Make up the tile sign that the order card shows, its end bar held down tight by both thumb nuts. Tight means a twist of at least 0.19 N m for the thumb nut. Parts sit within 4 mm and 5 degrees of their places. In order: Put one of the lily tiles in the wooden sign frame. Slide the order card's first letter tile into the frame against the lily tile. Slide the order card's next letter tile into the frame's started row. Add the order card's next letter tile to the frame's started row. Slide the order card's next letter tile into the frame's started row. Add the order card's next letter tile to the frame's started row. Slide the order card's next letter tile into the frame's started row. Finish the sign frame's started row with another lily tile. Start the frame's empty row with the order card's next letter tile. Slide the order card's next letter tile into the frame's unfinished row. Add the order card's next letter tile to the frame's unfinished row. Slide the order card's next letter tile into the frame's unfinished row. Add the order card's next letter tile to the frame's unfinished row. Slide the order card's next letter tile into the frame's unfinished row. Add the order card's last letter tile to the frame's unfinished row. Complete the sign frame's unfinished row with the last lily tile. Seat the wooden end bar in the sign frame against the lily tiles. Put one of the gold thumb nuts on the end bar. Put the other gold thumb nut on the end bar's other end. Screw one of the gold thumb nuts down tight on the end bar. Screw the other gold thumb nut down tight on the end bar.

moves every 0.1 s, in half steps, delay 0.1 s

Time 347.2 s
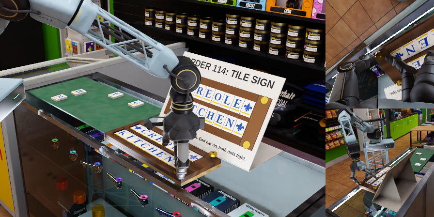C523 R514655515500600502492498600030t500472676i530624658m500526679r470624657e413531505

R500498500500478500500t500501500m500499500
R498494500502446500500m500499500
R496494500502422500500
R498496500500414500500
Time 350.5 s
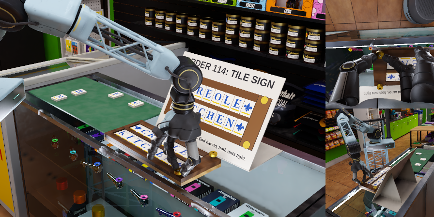C523 R515656516499600502443498582014t500480675i530599674m500517677r470597676e412536500

R494506495500534500500i500496502r500498501
R492506495498534502500t500517493m500475489
R492508495498532502500t500515494i500499501m500478491r500501500
R494510497500524502500t500511496i500503499m500484494r500503498
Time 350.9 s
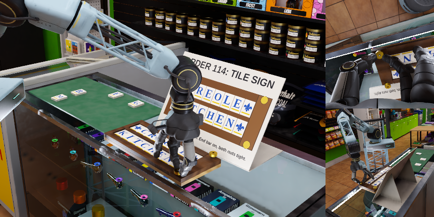C523 R515655516500600502461498592013t500481675i530596676m500517677r470595676e412534502

R496514496500516500500t500504499i500506497m500489496r500506497
R498514496500514502500i500507496m500489496r500507496
R498514496500514502500t500503499m500487495r500506497
R498514496500512502500t500504499m500486494
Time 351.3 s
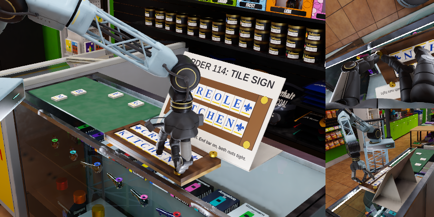C523 R514654516500600502473498596003t500487672i530601674m500513676r470601674e412532503

R496514496500512500500t500505499m500485494
R496514496500514500500t500506498m500484493
R498514496500514502500t500507498i500499501m500483493r500499501
R498514498500512502500t500507497i500498501m500481492r500498501
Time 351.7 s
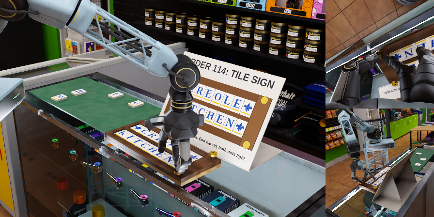C523 R514654516500600502480498598003t500487673i530604672m500513676r470604672e412531504

R496514498500512502500
R496514498500514500500t500509496i500497501m500479490r500497501
R496514496502512502500t500510496i500497501r500497501
R496514496502508502500t500511496i500497502m500477489r500497502
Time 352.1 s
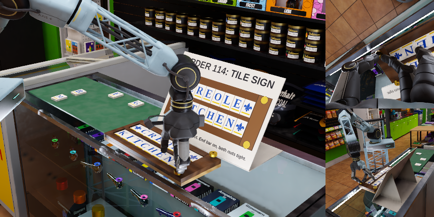C523 R514654516500600501487499599003t500486673i530601673m500513676r470601673e412530505

Rt500511495i500497502r500497502
Rt500512495i500497502m500476488r500497502
hold
R500500500500500500500i500497501r500497501
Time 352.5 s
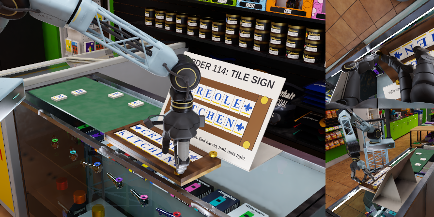C523 R514654516500600502490498599003t500486673i530597675m500513676r470597675e413531505

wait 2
R500502498
hold
Rt500511495i500501499m500477488r500501499
Rt500504498i500510495m500487494r500510495
Rt500493501i500520489m500503499r500520489
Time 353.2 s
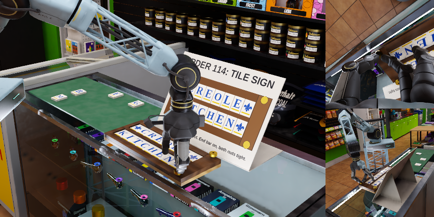C523 R514654516500600502489498599003t500486673i530595676m500513676r470595676e412530505

Rt500487503i500521487m500512502r500521487
Rt500485503i500519487m500514502r500519487
Rt500486503i500513490m500511502r500513490
Rt500494501m500504501
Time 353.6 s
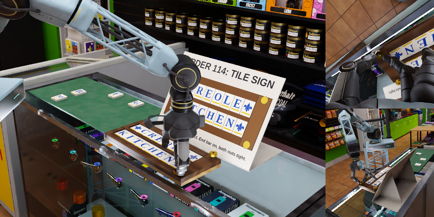C523 R515654515500600502490498599021t500477675i530617663m500521677r470617663e412530505

Rt500499500
R500500500500490500500r500502498
R498502498500460500500r500502498
R496502498500432502500t500501500
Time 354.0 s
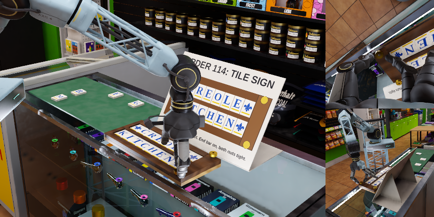C523 R515654515500600502488498599030t500472676i530624657m500526678r470623659e412531505

R496502498500418502500
R500502500500416500500
R500504500502416500500r500503497e494532465
R500506498502426500500
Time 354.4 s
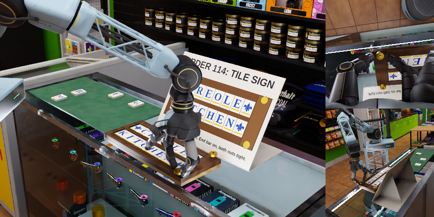C523 R514655515499600501440498580030t500472676i530624657m500525678r470623659e412535500

R500506500500456500500
R500504502t500502500m500497500r500502498
Rt500505500m500494500
hold
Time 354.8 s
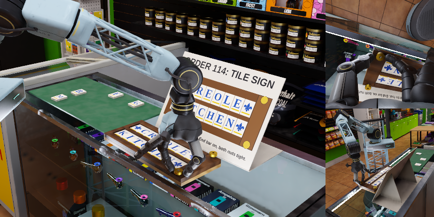C523 R514656515498600501416498554029t500473676i530624657m500525678r470622659e411539496

Rt500505500m500494500
Rt500505500m500499499
Rt500502499m500495498
Rt500505498i500496504m500490496r500500499
Rt500508497i500493506m500485495r500496503
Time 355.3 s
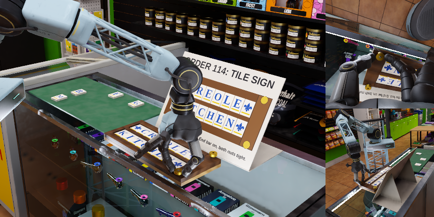C523 R514656515498600501416498555022t500477676i530624657m500522679r470622660e411539497

Ri500493506m500485495r500493506
Rt500509497i500492506r500494505
Ri500492506r500495503
Ri500492506r500496503
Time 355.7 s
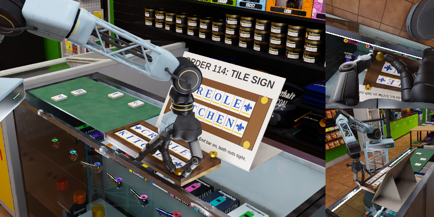C523 R514656515498600501416498555021t500477676i530617664m500521678r470613667e411538497

Ri500492505r500498501
Ri500492505r500501499
hold
Ri500494503m500485495r500497502
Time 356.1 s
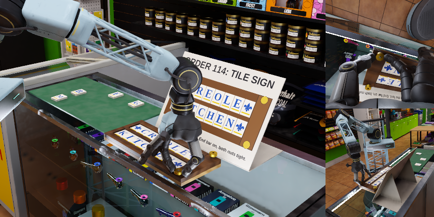C523 R514656515498600501416498555021t500477676i530607671m500521678r470608670e411538497

Rt500515494i500496502m500476490
R500500500502500500500t500520491i500496502m500470486
R500500500502508500500i500496502m500470486
R500500500502518500500i500496502
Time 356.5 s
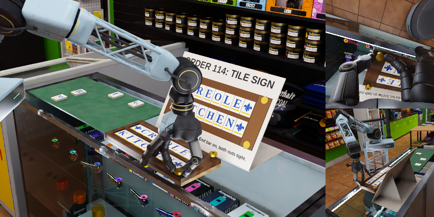C523 R514656515499600501417498555020t500477676i530601673m500521678r470605672e411538496

R500500500500526502500t500520492i500496502m500469486
R500498500500528502500i500497501
R502498500500522500500
R502498500500516500500
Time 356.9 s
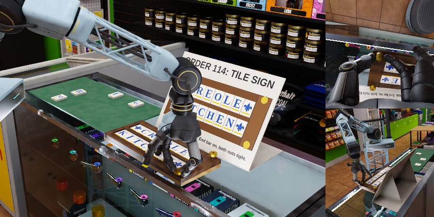C523 R514656515499600501427498569019t500478675i530596676m500520678r470605672e411537498

R500500500500512500500
R502500500500510502500
R500500500500510500500
R500500500500510500500
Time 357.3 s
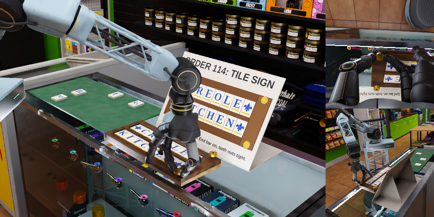C523 R514656515499600501432498574018t500479675i530595676m500520678r470605672e411536499

R500498500500516500500
R500500500500522500500
R500500500500528500500
R498500498500528500500
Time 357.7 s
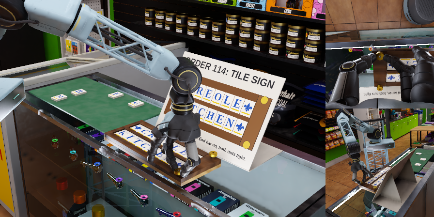C523 R514656515499600502440498580017t500479675i530595676m500519678r470605672e412535500

R498500498500528500500e500498502
R498500498500528500500
R496500498500522500500
hold
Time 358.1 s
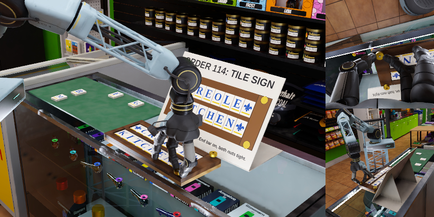C523 R514656515499600502457498590016t500479675i530595676m500518677r470605672e412534501

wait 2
Rt500512495i500499500m500481492
Rt500503499i500499500m500495498
Rt500499500i500501500m500501500
Ri500501500
Rt500499500
R500502500t500499500m500500499
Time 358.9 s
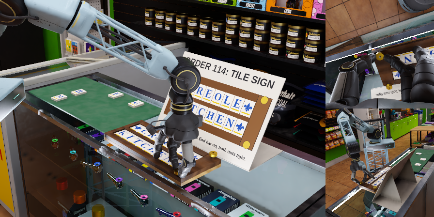C523 R514656515500600502461498592020t500478675i530596676m500521678r470605672e412534502

Rt500496500m500502500
Rt500496500m500503500
hold
Rt500499500i500503498m500502500r500502498
R500498500500490500500i500516491r500511493
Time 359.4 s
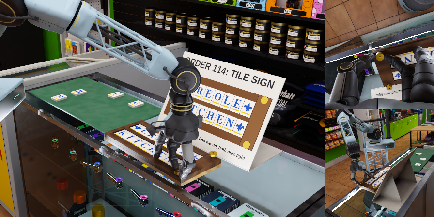C523 R514656515499600502461498592026t500474675i530596676m500523678r470605672e412534502

R500492500500462500500i500520489r500515489
R500490500500432500500t500499500i500519488r500514490
R500496500500418500500i500513490r500510492
R500504500500426500500i500505495r500506495
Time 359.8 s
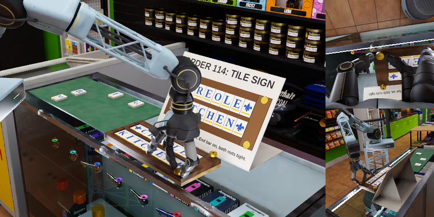C523 R514655515499600502440498580027t500474675i530616665m500524678r470618663e411535500

R500506500500456500500i500505496r500503497
R500502500500484500500t500501500i500508493m500498500
Rt500504500m500496500r500502498
R500500502m500496500
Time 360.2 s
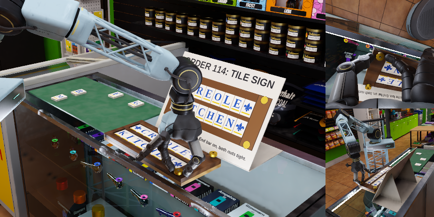C523 R514656515499600501416498555028t500473675i530619662m500524678r470622660e411538497

Rm500496500
Rt500503501m500501500
Rt500503501
Rt500504501
Rt500501499m500496499
